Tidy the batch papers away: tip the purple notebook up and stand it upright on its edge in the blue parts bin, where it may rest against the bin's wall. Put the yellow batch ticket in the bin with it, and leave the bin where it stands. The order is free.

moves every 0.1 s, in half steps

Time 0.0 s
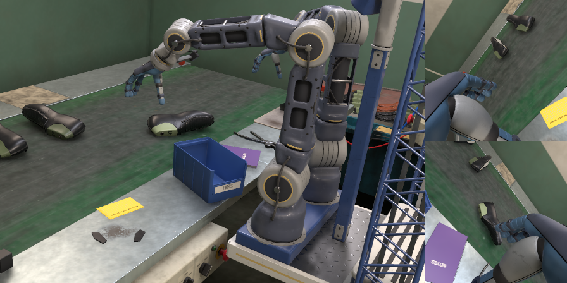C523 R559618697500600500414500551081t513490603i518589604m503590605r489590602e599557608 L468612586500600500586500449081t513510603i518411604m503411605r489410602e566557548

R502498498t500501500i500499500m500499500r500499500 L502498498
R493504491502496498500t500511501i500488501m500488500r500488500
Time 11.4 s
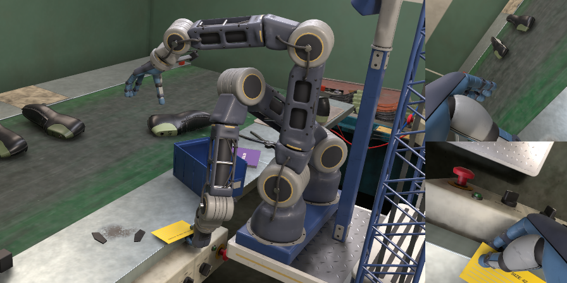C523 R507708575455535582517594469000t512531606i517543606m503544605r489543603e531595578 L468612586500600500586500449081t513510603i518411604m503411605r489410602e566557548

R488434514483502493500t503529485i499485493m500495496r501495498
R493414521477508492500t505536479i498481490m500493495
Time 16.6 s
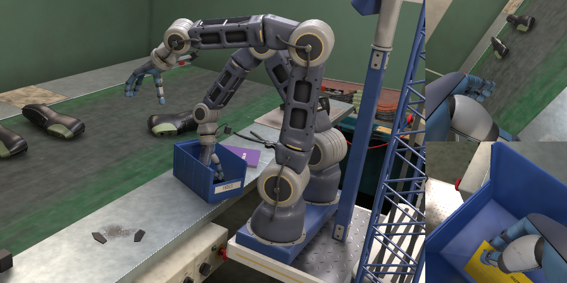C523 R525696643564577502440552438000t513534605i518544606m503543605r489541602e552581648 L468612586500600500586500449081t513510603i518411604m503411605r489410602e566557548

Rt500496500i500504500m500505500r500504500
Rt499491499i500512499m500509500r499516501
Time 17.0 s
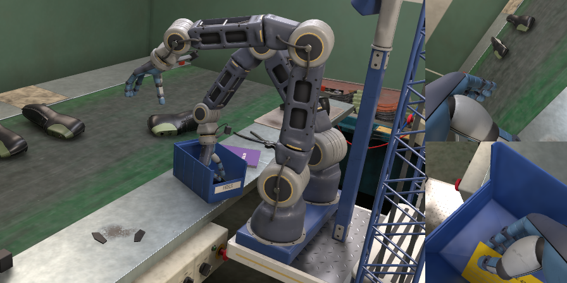C523 R525696643564577502440552438013t513525605i517552606m503551605r489552603e552581647 L468612586500600500586500449081t513510603i518411604m503411605r489410602e566557548

Rt500496500i500505499r501505499
hold
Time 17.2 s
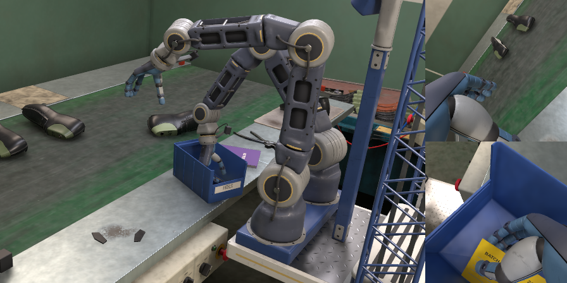C523 R525696643564577502440552438024t513521604i517559605m503556605r490555602e552581647 L468612586500600500586500449081t513510603i518411604m503411605r489410602e566557548

Ri500498500
R499486496t500501500
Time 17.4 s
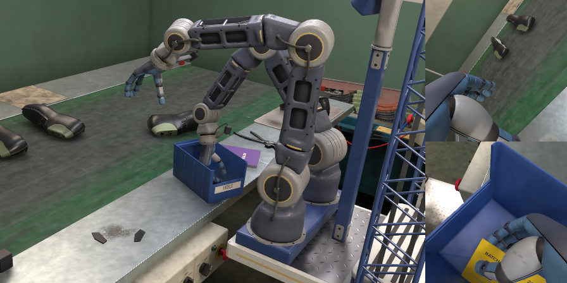C523 R525696643564577502440552438023t513521604i517557605m503557605r490557602e552581647 L468612586500600500586500449081t513510603i518411604m503411605r489410602e566557548

R493464493
R491440493
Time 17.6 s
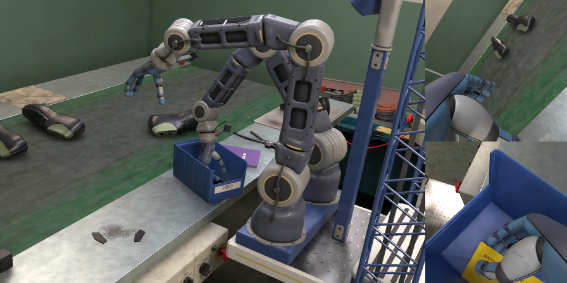C523 R524693643564577502440552438022t513522604i517557605m503557605r490557602e553579646 L468612586500600500586500449081t513510603i518411604m503411605r489410602e566557548

R495418495
R498406498
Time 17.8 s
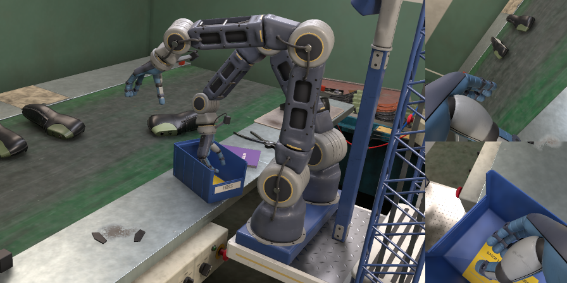C523 R523685642564577502440552438022t513522604i517557605m503557605r490557602e557575642 L468612586500600500586500449081t513510603i518411604m503411605r489410602e566557548

R500406498
R502420498
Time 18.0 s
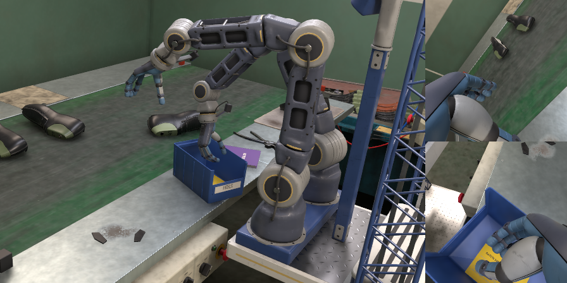C523 R523674642564577502440551438022t513522604i517557605m503557605r490557602e562571638 L468612586500600500586500449081t513510603i518411604m503411605r489410602e566557548

R502442498
R502464500
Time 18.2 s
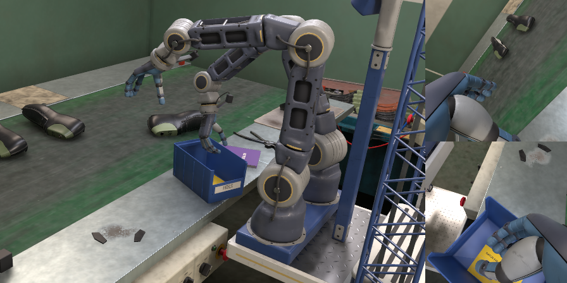C523 R523668642564577502440552438022t513522604i517557605m503557605r490557602e565568636 L468612586500600500586500449081t513510603i518411604m503411605r489410602e566557548

R502484500
R502496498
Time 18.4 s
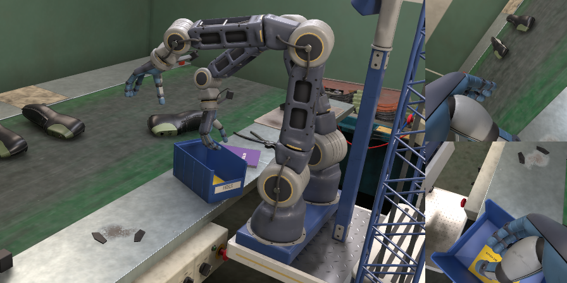C523 R523666642564577502440552438022t513522604i517557605m503557605r490557602e566568635 L468612586500600500586500449081t513510603i518411604m503411605r489410602e566557548

hold
hold
R499484520504506503500t500488500i500512500m500512500r500511500
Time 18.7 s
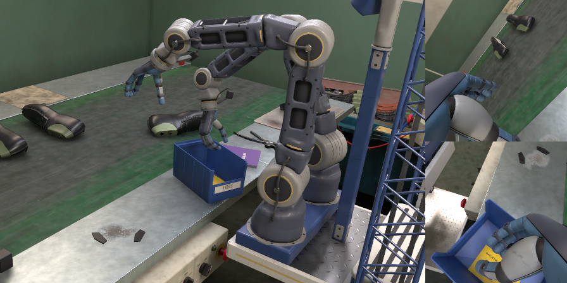C523 R523666642564577502440552438022t513522604i517557605m503557605r490557602e566568635 L468612586500600500586500449081t513510603i518411604m503411605r489410602e566557548

R499466542507512507500t500476500i500524500m500524500r500519501
R498454564511518510500t500472500i500528500m500527501r500531500
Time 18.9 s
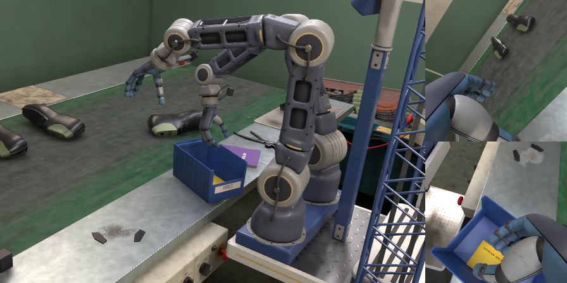C523 R523663646563578501437552442042t513513605i518567606m503567606r490566603e568567635 L468612586500600500586500449081t513510603i518411604m503411605r489410602e566557548

R497452583514522512500t500479499i500520499m500521500r500522500
R497462597516526515500t500487498m500513499r500514499
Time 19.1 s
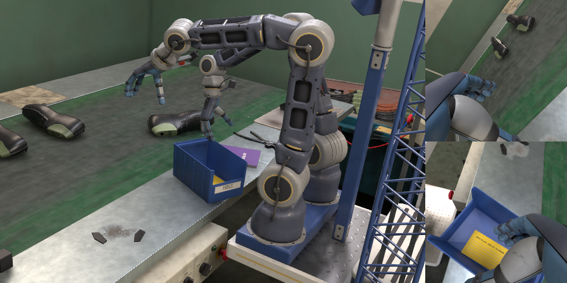C523 R522658655559581500430551451076t513495605i518585605m503583607r490585603e571566634 L468612586500600500586500449081t513510603i518411604m503411605r489410602e566557548

R496474603518530517500i500504499r500505499
R496494605515530519500
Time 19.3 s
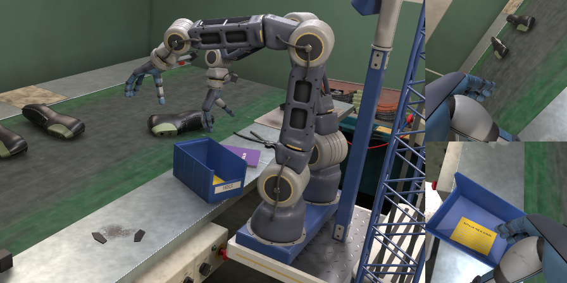C523 R522655666554584499422550462081t513491604i518586605m503589606r489589602e573566636 L468612586500600500586500449081t513510603i518411604m503411605r489410602e566557548

R498512603515528521500
R498530601513528520500
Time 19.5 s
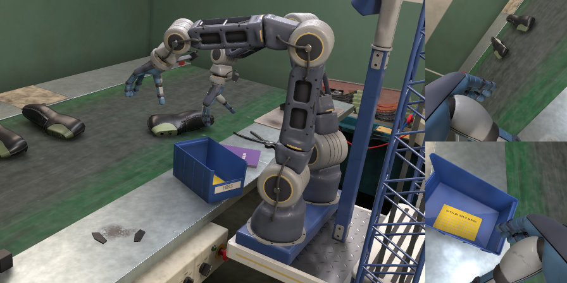C523 R521656678547588498415545474081t513490603i518589604m503589605r489590602e573567640 L468612586500600500586500449081t513510603i518411604m503411605r489410602e566557548

R497544595511528518500
R498558589511526518500
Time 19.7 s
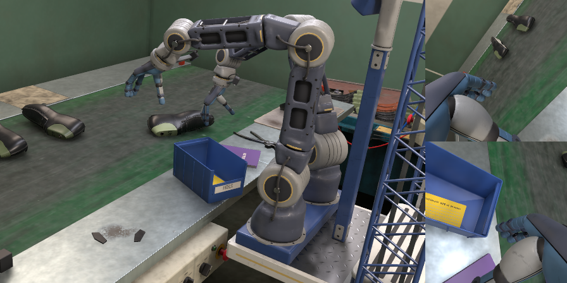C523 R520661688541591497410540485081t513490603i518589604m503590605r489590602e572569645 L468612586500600500586500449081t513510603i518411604m503411605r489410602e566557548

R497566583509522518500
R498574577507520517500
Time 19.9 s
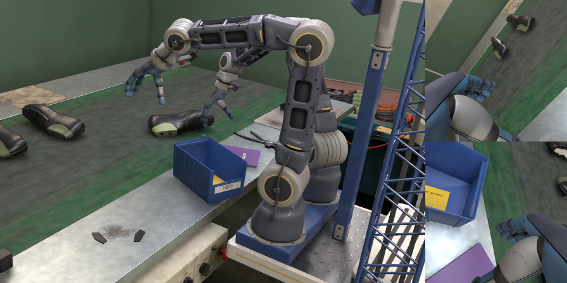C523 R520669698535594497406535494081t513490603i518589604m503590605r489590602e572573651 L468612586500600500586500449081t513510603i518411604m503411605r489410602e566557548

R499580571507520517500
R500582567507520517500
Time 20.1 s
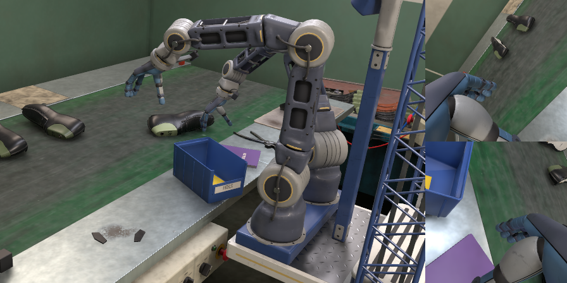C523 R519678706529596496404529502081t513490603i518589604m503590605r489590602e571578658 L468612586500600500586500449081t513510603i518411604m503411605r489410602e566557548

R498584562506518515500
R500582553504514513500
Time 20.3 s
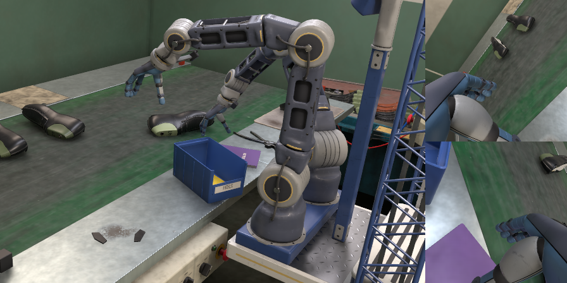C523 R519687713523597497403523510081t513490603i518589604m503590605r489590602e572584666 L468612586500600500586500449081t513510603i518411604m503411605r489410602e566557548

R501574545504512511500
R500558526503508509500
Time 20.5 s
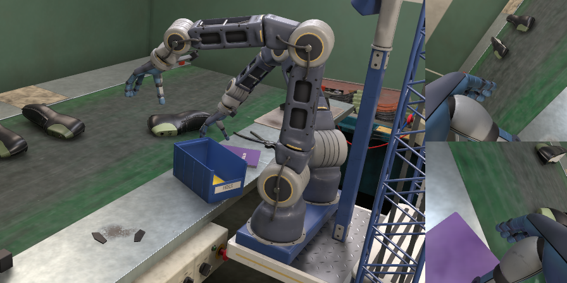C523 R519696718519598497403519514081t513490603i518589604m503590605r489590602e573590672 L468612586500600500586500449081t513510603i518411604m503411605r489410602e566557548

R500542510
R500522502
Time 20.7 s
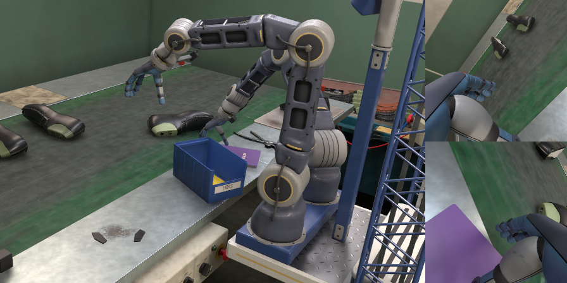C523 R519701719517598497403518516081t513490603i518589604m503590605r489590602e573593676 L468612586500600500586500449081t513510603i518411604m503411605r489410602e566557548

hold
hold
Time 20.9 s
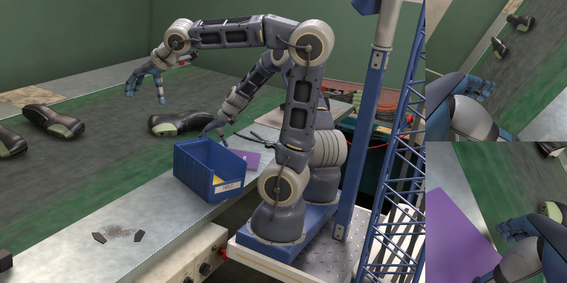C523 R519702720517598497403517516081t513490603i518589604m503590605r489590602e573594676 L468612586500600500586500449081t513510603i518411604m503411605r489410602e566557548

hold
R502498498
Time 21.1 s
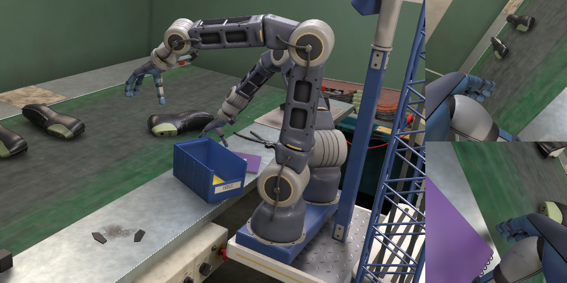C523 R519702720517598497403517516081t513490603i518589604m503590605r489590602e573594676 L468612586500600500586500449081t513510603i518411604m503411605r489410602e566557548

R503496496
R502480488
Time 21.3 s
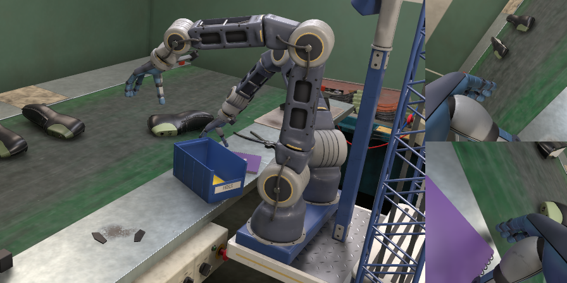C523 R519701719517598497403517516081t513490603i518589604m503590605r489590602e573594676 L468612586500600500586500449081t513510603i518411604m503411605r489410602e566557548

R500468474
R499474443
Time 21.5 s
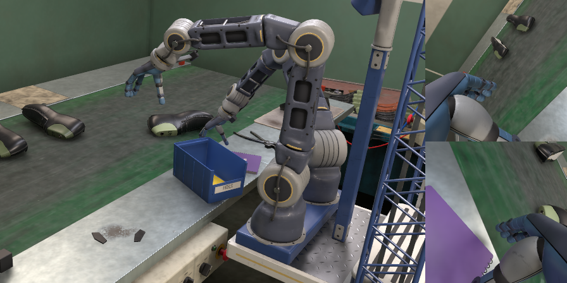C523 R518698715517599497403517516081t513490603i518589604m503590605r489590602e574591674 L468612586500600500586500449081t513510603i518411604m503411605r489410602e566557548

R500492421500502500500
R501512429
